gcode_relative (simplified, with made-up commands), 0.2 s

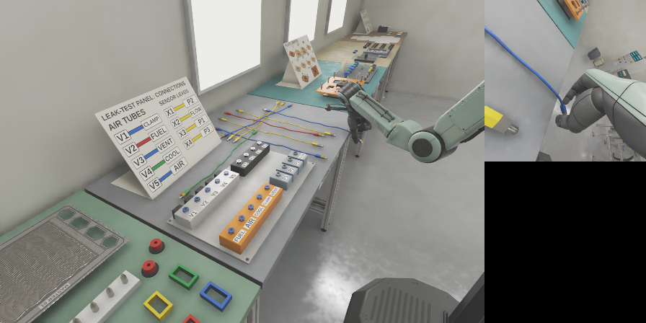R 467 -366 836, -26 4 -96, -10 -100 -2, 17, tips 19 31 149, 20 81 150, 8 53 87, -13 49 79. Base. Camera 330 808 1410, 45 -70 -55, -85 -53 -2

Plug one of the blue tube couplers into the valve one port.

G91 G1 X1.5 Y-0.3 Z5.9
M100 (middle) -0.1 -0.1 1.4
M100 (ring) 0.0 0.4 1.3
